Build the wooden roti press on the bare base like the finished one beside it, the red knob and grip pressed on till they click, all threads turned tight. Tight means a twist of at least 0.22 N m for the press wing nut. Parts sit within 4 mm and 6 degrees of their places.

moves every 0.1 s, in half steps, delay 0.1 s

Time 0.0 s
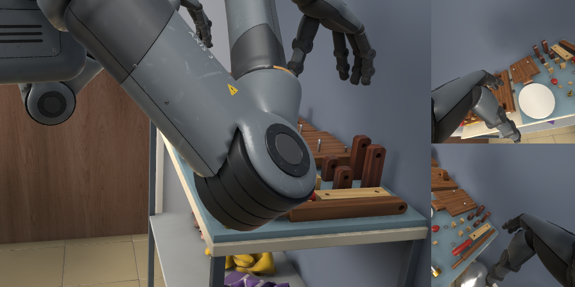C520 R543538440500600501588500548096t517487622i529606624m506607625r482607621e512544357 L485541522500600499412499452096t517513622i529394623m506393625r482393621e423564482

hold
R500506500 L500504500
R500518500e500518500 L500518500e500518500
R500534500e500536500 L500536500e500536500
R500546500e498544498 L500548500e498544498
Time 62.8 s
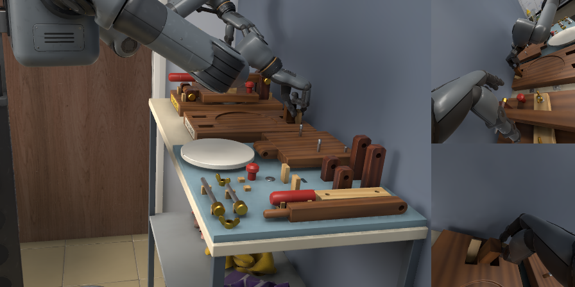C520 R561594583518598505597483485000t515537623i524556625m506544565r487542558e504547497 L524566645515598486428521566096t517513622i529394623m506393625r482393621e433557626

R500496502500500500500t505510497i499486495
Ri499487495
Rt506511497
hold
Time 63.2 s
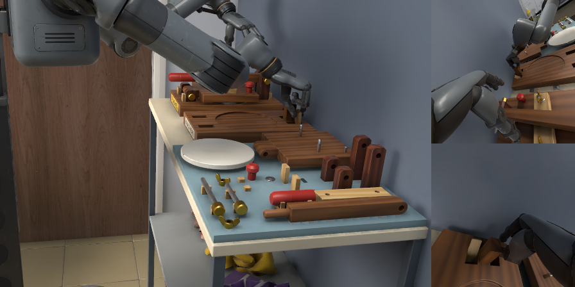C520 R561594583518598505597482485000t514537623i524555625m506545564r486543557e504547497 L525566645515598486428520566096t517513622i529394623m506393625r482393621e433557626

hold
hold
R497502505498500500500
R497506505496502501500
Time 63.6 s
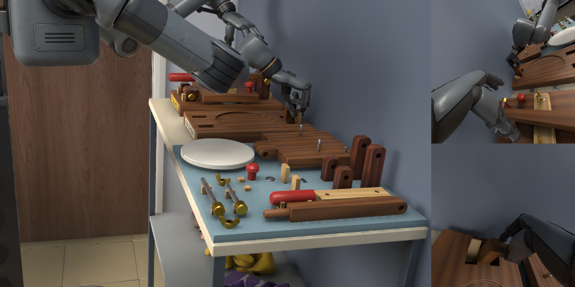C520 R561594583519598504597482485000t515537623i524555625m506545564r486543557e504547497 L524566645515598486428521566096t517513622i529394623m506393625r482393621e433557626

R497510507
R497514509496500499500
R497514509
R497516509
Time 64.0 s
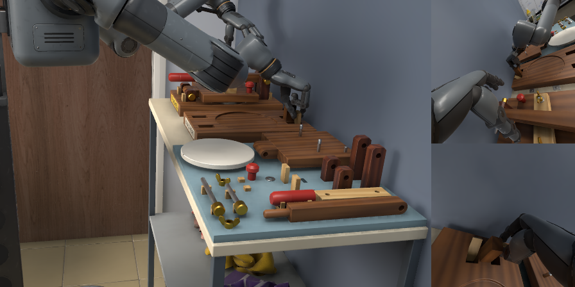C520 R561595583519598502597482485000t514537623i524555625m506545564r486543557e503547499 L524566645515598486428521566096t517513622i529394623m506393625r482393621e433557626

R497520509496502501500
R498522511494502501500t508511497
R500516510
R503502504500500500500
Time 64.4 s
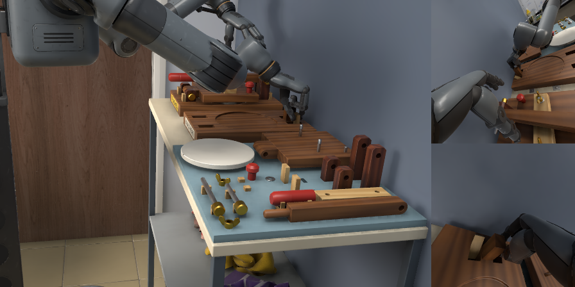C520 R561597583519598501597482485000t513537623i524555625m506545564r486543557e503548500 L524566644515598486428521566096t517513622i529394623m506393625r482393621e433557626

R501502504
hold
hold
hold
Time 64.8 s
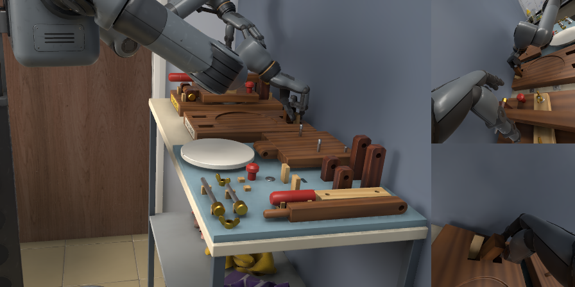C520 R561597583519598502597482486000t514537623i524555625m506545564r486543557e503548498 L524566645515598486428520566096t517513622i529394623m506393625r482393621e433557626

hold
R501502506511500504500
R502504502525498506500 L502502502
R502504500532498507500
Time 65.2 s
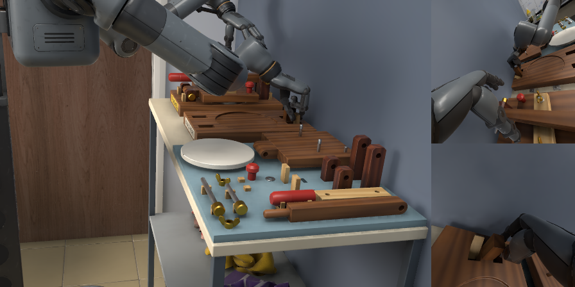C520 R561597583517598508598484486000t514537623i524555625m506545564r486543557e503549497 L524566645515598486428521566096t517513622i529394623m506393625r482393621e433557626

R502502498532498509500
R500502500521498505500
R500504502
R500506502
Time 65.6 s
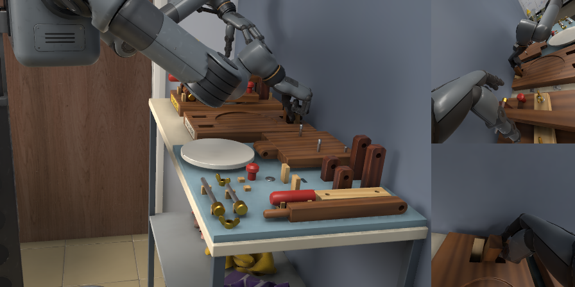C520 R561598583513596526598491485000t517536624i524555625m506545564r486543557e502552489 L525566645515598486428520566096t517513622i529394623m506393625r482393621e433557626

R500508502
hold
R498504500
hold
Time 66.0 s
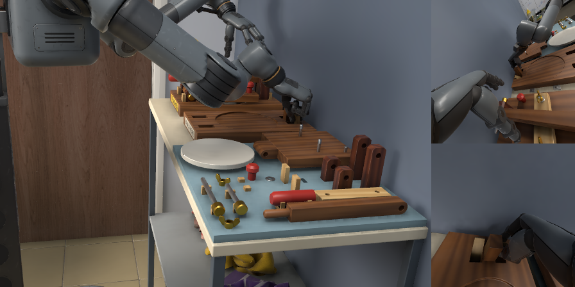C520 R561598583513596526598491485000t517536624i524555625m506545564r486543557e502552489 L525566645515598486428521566096t517513622i529394623m506393625r482393621e433556626

hold
hold
R500502498t503506498i499493497
R501502494t500501500i500499500
Rt500499500i500501500
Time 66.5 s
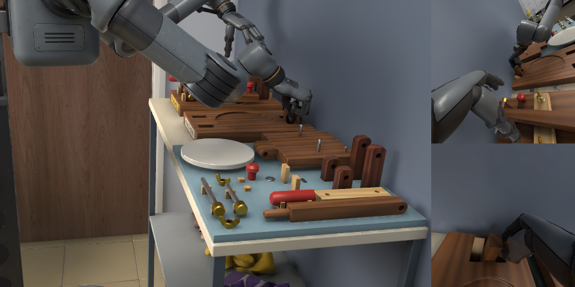C520 R561598583513596526598491485000t517536624i524556625m506545564r486543557e502552488 L525566645515598486428521566096t517513622i529394623m506393625r482393621e433557626

Rt500498500i500502500
Rt500498500i500502500
Rt500497500i500503500
Rt500495500i500506500m500499504r500498504
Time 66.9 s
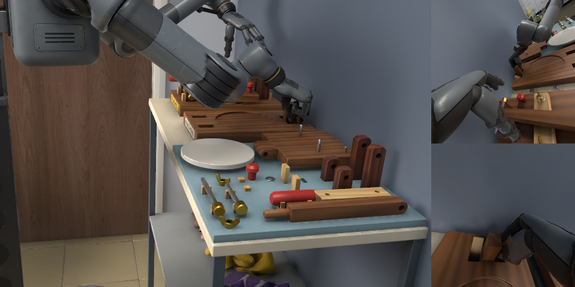C520 R561599583513596526598491485002t517533624i524558626m506545564r486543557e502552488 L525566645515598486428521566096t517513622i529394623m506393625r482393621e433557626

Rt500497500i500505499m500498507r500498506
Ri500503499m500498507r500498507
Rt500501500m500500507r500499505
Ri500499500r500499504
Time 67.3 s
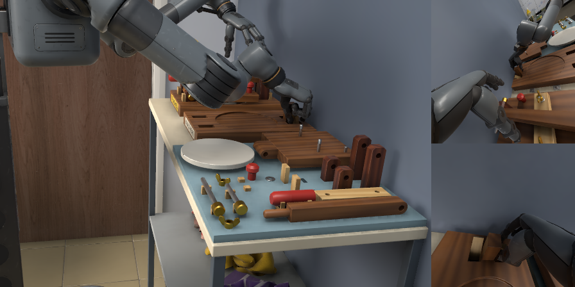C520 R561599583513596526598491485006t517530624i525563625m506543570r487541563e502552488 L525566645515598486428521566096t517513622i529394623m506393625r482393621e433557626

hold
Rm500500502r500500502
hold
hold
R502500498506500487500
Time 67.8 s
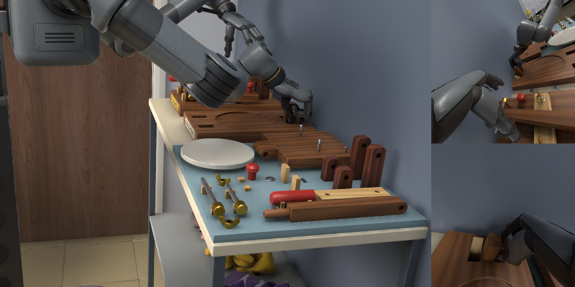C520 R561599583513596526598491485005t517531624i525562625m506544575r487540567e502552488 L525566645515598486428521566096t517513622i529394623m506393625r482393621e433557626

R502500498510500474500 L498500500
R502500498510500474500e493510485
R502498500509500478500
R504498499507502481500
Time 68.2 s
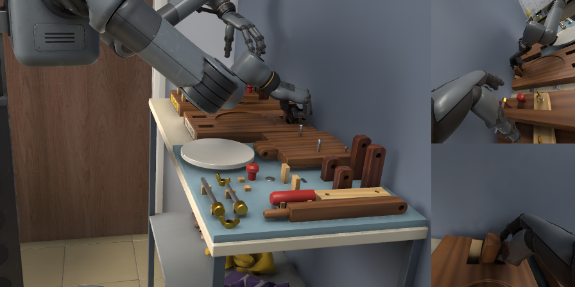C520 R562598582528591532596476484005t517531624i525562625m506544575r487540567e500554485 L524566645515598486428521566096t517513622i529394623m506393625r482393621e433557626

R504498499507502483500
hold
R502500500
hold
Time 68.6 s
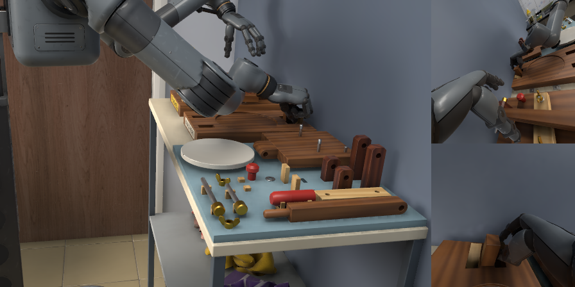C520 R563598583536586535593468482005t517531624i525562625m506544575r487540567e499556484 L524566645515598486428521566096t517513622i529394623m506393625r482393621e433557626

hold
hold
R500482500
R499466494
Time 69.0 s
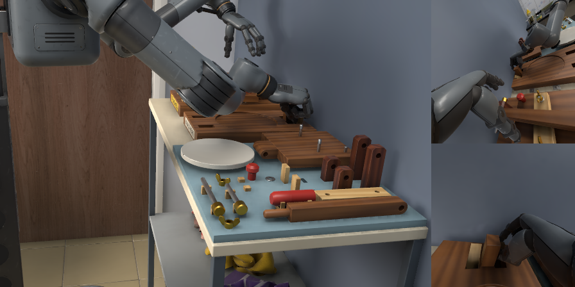C520 R563598583536586535593468482005t517531624i525562625m506544575r487540567e499556484 L524566645515598486428521566096t517513622i529394623m506393625r482393621e433557626

R491462471e508488464
R481470446
R474478429 L502498498
R474486425
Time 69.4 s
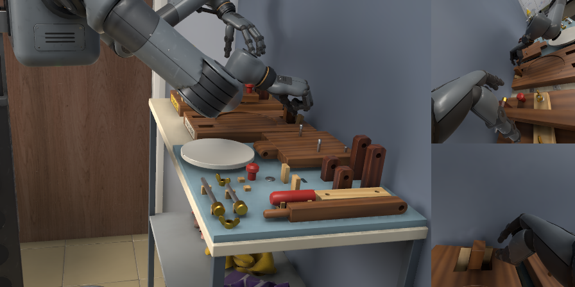C520 R561590575536586535593468482005t517531624i525562625m506544575r487540567e500554477 L524566645515598486428521566096t517513622i529394623m506393625r482393621e433557626

R478492437 L500500498
R485494458
R493496481e498492478 L498502502
hold
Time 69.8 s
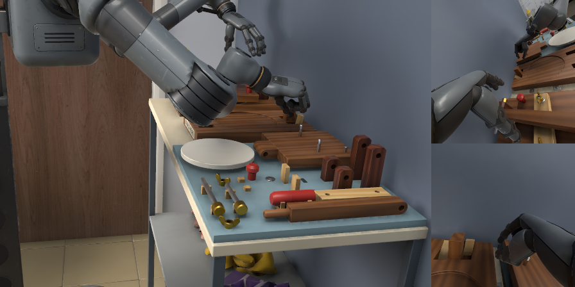C520 R556588563537586535593468482005t517531624i525562625m506544575r487540567e497554463 L525566645515598486428521566096t517513622i529394623m506393625r482393621e433557626

hold
hold
R500500500i500501500
Rt500495501i501507502m500500504
Rt500482502i502521503m500504521
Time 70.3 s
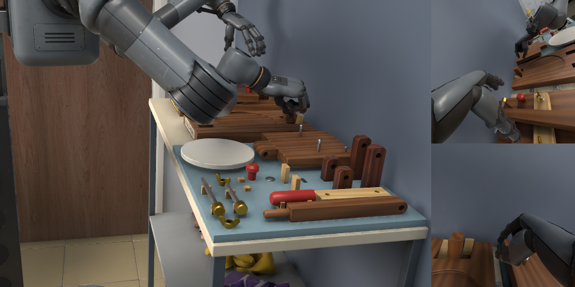C520 R556588563536586535593468482005t517531624i525562625m506544575r487540567e498553462 L524566645515598486428521566096t517513622i529394623m506393625r482393621e433557626

R500500498t500467501i503533501m500525542
Rt500463498i503533498m500549543
Rt500472496i502525496m500558528
Rm500537508
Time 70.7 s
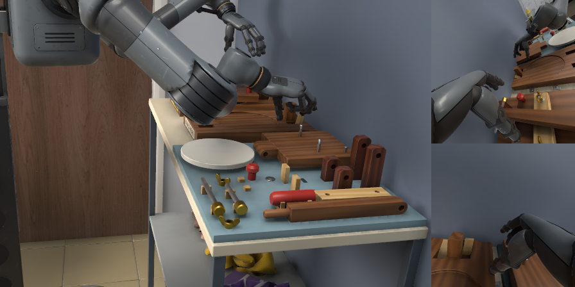C520 R556588563536586535593468482073t517497625i528598626m506576622r487540567e497553462 L524566645515598486428521566096t517513622i529394623m506393625r482393621e433557626

Rm500521500
hold
R500498498500498498500t500502501i500498501m500496500
R502496486495488497500t500507502i499492501m500488500
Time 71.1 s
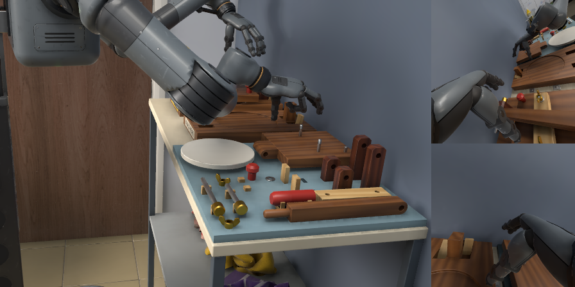C520 R556588563537586535593468482096t517487622i529604624m506606625r487540567e497553462 L524566645515598486428521566096t517513622i529394623m506393625r482393621e433557626

R503494471491478495500t500511502i499489501m500488500
R506488452485464494500t500513501i499489500m500488500 L500498498
R508484438479452493500i499491499m500488500
R510480425476444490500i499491499m500488500e488404401
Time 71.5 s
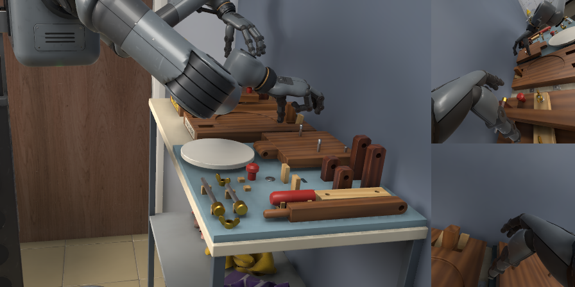C520 R557586555533588534593464504074t517500625i528592625m506591625r487540567e497547453 L524566645515598486428521566096t517513622i529394623m506393625r482393621e433557626

R509478419474438488500t500505499i499489500m500488500e483386408
R511476417472434488500t500509499i499488500m500488500 L500500500
R515476421472434490500t500510500i499488500m500493500
R521478428474440490500t500510500i500495500m500495500
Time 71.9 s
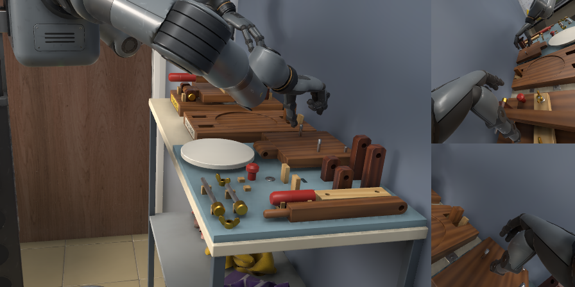C520 R559582538526592530576462553052t517508624i526578625m506576625r487540567e493525434 L525566645515598486428521566096t517513622i529394623m506393625r482393621e433557626

R526480435476444492500t500511500i500495500m500497500 L500500502
R530482445480450491500t500500499i500499500m500499500
R533480452485458492500t500503499i500495499m500496499r500500499
R532484458485464494500t500503500i500499500m500499500r500499500e516448522
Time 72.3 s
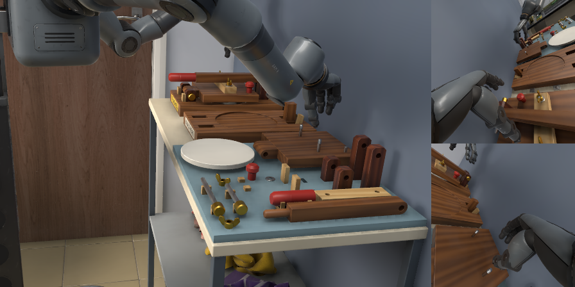C520 R564579525521595524545468583039t517516623i526573625m506572625r487540567e492505431 L525566645515598486428521566096t517513622i529394623m506393625r482393621e433556626

R532484458483464493500r500500501e516468522
R538490447479452493500t500504500r500500501e523480529 L500500498
R551482437474442490500i500498500m500499500r500501500e530492536
R550484435474442490500t500501500i500499500m500501500e535500541
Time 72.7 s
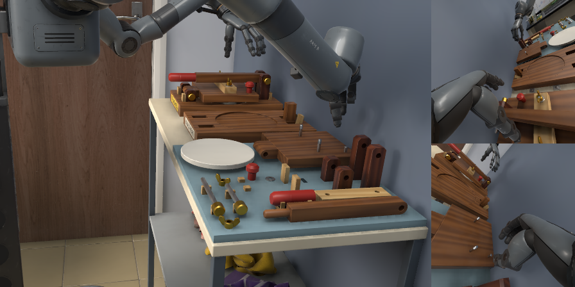C520 R572576514520596518513479597034t517521623i526572625m506571625r487540567e496497436 L524566645515598486428521566096t517513622i529394623m506393625r482393621e433557626

R545492442476446492500t500501500e538508547
R534506460483458493500i500501500m500501500e533516541
R521520478487474496500e528522534
R511516492494488499500
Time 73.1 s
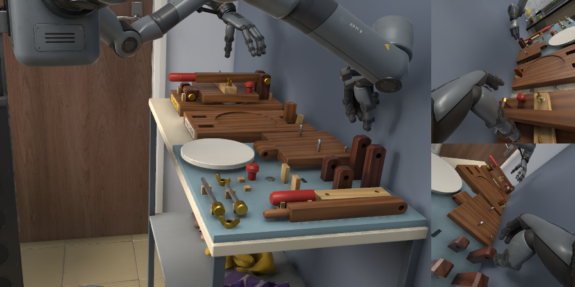C520 R581576503521597511478494597033t517522623i526571625m506572625r487541567e503499444 L525566645515598486428521566096t517513622i529394623m506393625r482393621e433557626

R504506497498496498500
L498498500
R498500498
L500500500
